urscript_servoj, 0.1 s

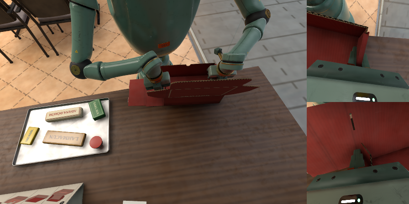R joints 33 31 -64 121 72 -109 122, 325 -72 827, 9 20 -98, 27 94 22, 0. L joints 42 37 -61 106 115 -138 95, 330 204 829, -34 10 -93, 28 96 0, 9. Torso joints 357. Base. Camera 730 -213 1482, -49 11 -86, 31 95 -5
servoj([0.5805, 0.5370, -1.1207, 2.1055, 1.2642, -1.8968, 2.1318]) # right
rq_move(255) # right
servoj([0.7260, 0.6518, -1.0561, 1.8467, 2.0096, -2.4164, 1.6588]) # left
rq_move(234) # left
set_torso([0.357])
set_base([0.000, 0.000, 0.0000])

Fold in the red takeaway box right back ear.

servoj([0.6243, 0.4476, -1.1706, 2.0556, 1.2647, -2.0111, 2.2351]) # right
servoj([0.7372, 0.6398, -1.0776, 1.8062, 2.0411, -2.4284, 1.6604]) # left
rq_move(251) # left
